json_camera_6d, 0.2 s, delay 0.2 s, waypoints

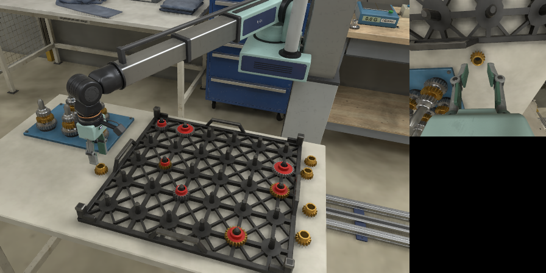R -327 57 1015, -3 80 60, -28 57 -77, 41. Base. Camera 736, 4 -80 -60
{"arm": {"position": [-0.327, 0.057, 1.015], "rotation": [0.959, 0.195, -0.207, -0.282, 0.570, -0.772], "gripper": 0.041}, "base": [0.000, 0.000, 0.000]}

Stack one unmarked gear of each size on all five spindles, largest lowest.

{"arm": {"position": [-0.334, 0.093, 1.044], "rotation": [0.959, 0.183, -0.215, -0.282, 0.581, -0.764], "gripper": 0.041}, "base": [0.000, 0.000, 0.000]}
